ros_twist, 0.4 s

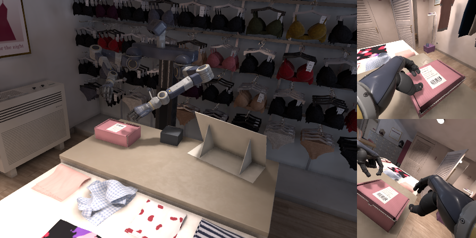R 501 -131 210, 49 33 -81, 79 23 57, 42, tips 15 18 124, 24 75 126, 6 75 125, -10 40 66, -22 39 60. L 556 92 154, 7 -60 -80, -96 17 -21, 27, tips 15 -26 125, 23 -68 125, 6 -67 125, -10 -40 66, -21 -39 60. Base. Camera 1753 914 820, -84 -35 -41, -42 91 7

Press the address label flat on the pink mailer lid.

right_twist: {linear: {x: 0.000, y: 0.000, z: 0.001}, angular: {x: 0.00, y: 0.00, z: 0.00}}
right_gripper: {position: 0.069}
right_thumb: {thumb_x: 0.000, thumb_y: -0.036, thumb_z: 0.000}
right_index: {index_x: 0.000, index_y: 0.038, index_z: 0.000}
right_middle: {middle_x: 0.000, middle_y: 0.037, middle_z: 0.000}
right_ring: {ring_x: 0.000, ring_y: 0.000, ring_z: 0.000}
right_little: {little_x: 0.000, little_y: 0.000, little_z: 0.000}
left_twist: {linear: {x: -0.001, y: -0.001, z: 0.002}, angular: {x: 0.00, y: 0.00, z: 0.00}}
left_gripper: {position: 0.051}
left_thumb: {thumb_x: 0.000, thumb_y: 0.027, thumb_z: 0.000}
left_index: {index_x: 0.000, index_y: -0.027, index_z: 0.000}
left_middle: {middle_x: 0.000, middle_y: -0.030, middle_z: 0.000}
left_ring: {ring_x: 0.000, ring_y: 0.000, ring_z: 0.000}
left_little: {little_x: 0.000, little_y: 0.000, little_z: 0.000}
cmd_vel: {linear: {x: 0.000, y: 0.000}, angular: {z: 0.000}}
